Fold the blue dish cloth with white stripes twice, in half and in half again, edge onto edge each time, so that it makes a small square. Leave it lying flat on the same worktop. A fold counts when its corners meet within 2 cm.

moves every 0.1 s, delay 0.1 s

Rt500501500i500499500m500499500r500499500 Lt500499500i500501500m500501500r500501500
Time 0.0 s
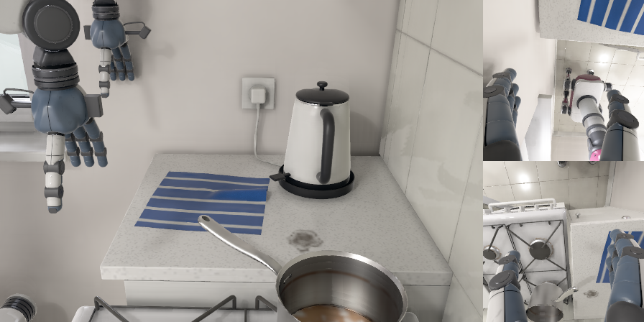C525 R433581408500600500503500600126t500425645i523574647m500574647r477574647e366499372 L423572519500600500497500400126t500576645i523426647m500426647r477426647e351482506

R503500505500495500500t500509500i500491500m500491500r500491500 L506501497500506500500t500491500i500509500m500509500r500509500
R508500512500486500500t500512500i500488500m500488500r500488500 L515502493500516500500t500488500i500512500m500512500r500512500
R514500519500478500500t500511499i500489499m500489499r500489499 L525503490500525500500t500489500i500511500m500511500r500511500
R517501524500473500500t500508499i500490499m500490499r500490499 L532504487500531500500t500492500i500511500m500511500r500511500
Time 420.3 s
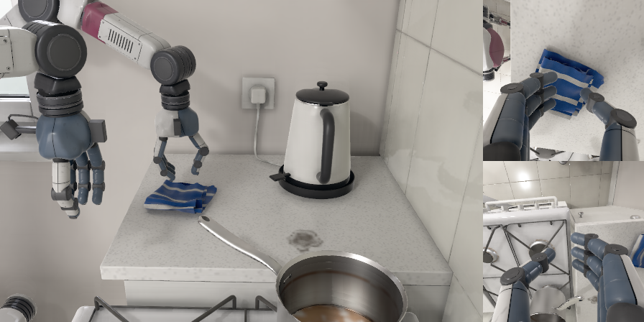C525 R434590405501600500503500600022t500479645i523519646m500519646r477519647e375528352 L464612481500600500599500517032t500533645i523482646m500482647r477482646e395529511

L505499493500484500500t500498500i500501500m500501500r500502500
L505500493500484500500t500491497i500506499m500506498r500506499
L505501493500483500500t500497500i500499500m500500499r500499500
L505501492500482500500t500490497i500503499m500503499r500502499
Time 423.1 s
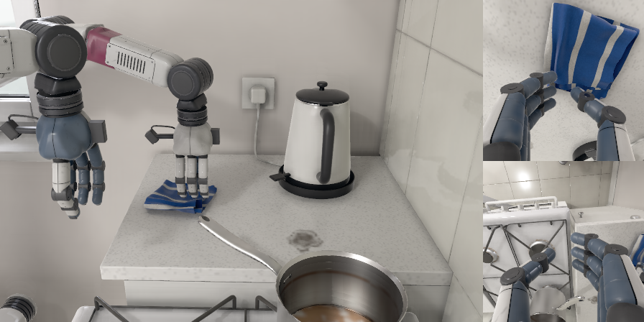C525 R434590405501600500503500600022t500479645i523519646m500519646r477519647e375528352 L474615466500600500507500600020t500520645i523482647m500482647r477482647e400544492

L500510499496494500500
L500511499496494501500
L500510499496494501500
L500507500497495500500
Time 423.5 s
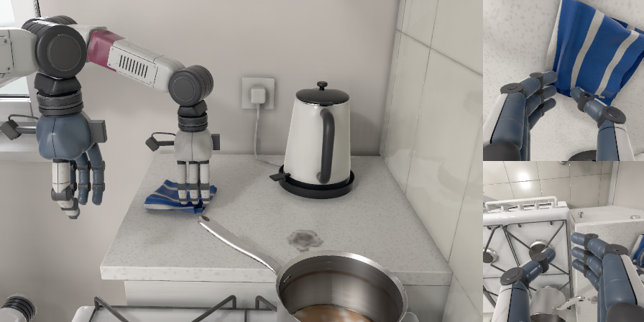C525 R434590405501600500503500600022t500479645i523519646m500519646r477519647e375528352 L474619465500600494498506600020t500520645i523482647m500482647r477482647e401544494

L500504500498497499500
L500502499
L500501499499500500500
L500501500
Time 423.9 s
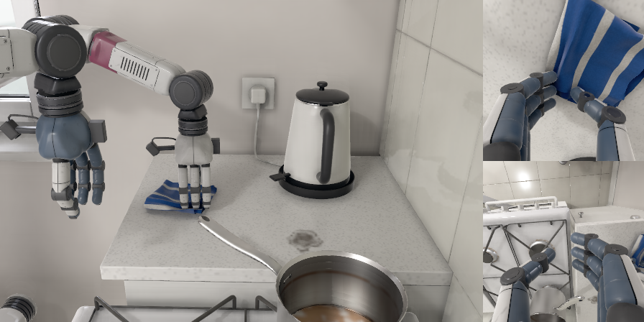C525 R434589405501600500503500600022t500479645i523519646m500519646r477519647e375528352 L474621465501600491493509599020t500520645i523482647m500482647r477482647e401544495

hold
Lt500496500i500504500m500504500r500504500
L500500499501500500500i500505500m500505500r500505500
L500500497502500500500t500496500i500505500m500505500r500505500
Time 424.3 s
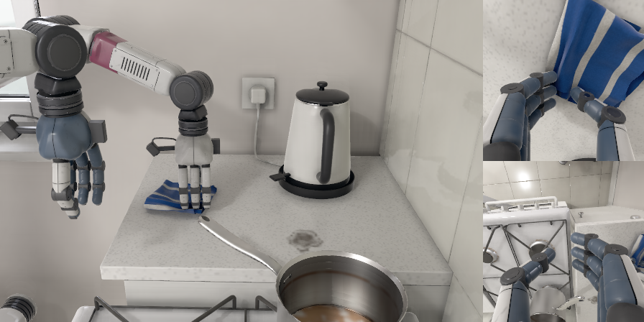C525 R434590405501600500503500600022t500479645i523519646m500519646r477519647e375528352 L474622465500600491493509599019t500519645i523483647m500483647r477483647e401544495

L501500495503500500500t500496500i500505500m500505500r500505500
L501500495503500500500t500496500i500505500m500505500r500505500
L500501496502500500500t500496500i500505500m500505500r500505500
L500500497502500500500t500496500i500505500m500505500r500505500
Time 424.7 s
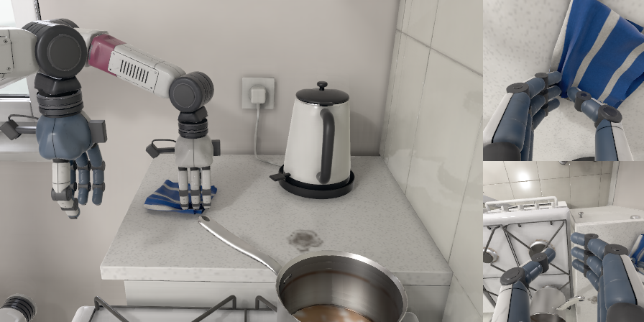C525 R434590405501600500503500600022t500479645i523519646m500519646r477519647e375528352 L474622464500600494493506600009t500515645i523488647m500488647r477488647e401546492

Lt500496500i500505500m500505500r500505500
Lt500495500i500505500m500505500r500506500
Lt500495500i500506500m500506500r500506500
Lt500494500i500506500m500507499r500505500
